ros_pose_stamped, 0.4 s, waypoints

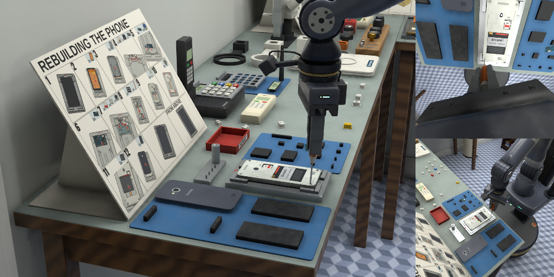R 427 58 96, 0 1 -100, 37 -93 0, 13. Base. Camera 254 1055 537, 32 -86 -39, -94 -34 -2
pose: {position: {x: 0.4268, y: 0.0584, z: 0.0959}, orientation: {x: -0.982, y: -0.188, z: -0.003, w: 0.003}}
gripper: {position: 0.0134}
base: {forward: 0.0000, left: 0.0000, turn_left: 0.000}

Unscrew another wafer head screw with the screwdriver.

pose: {position: {x: 0.4271, y: 0.0578, z: 0.0937}, orientation: {x: -0.798, y: -0.603, z: 0.000, w: -0.002}}
gripper: {position: 0.0000}
base: {forward: 0.0000, left: -0.0003, turn_left: 0.000}
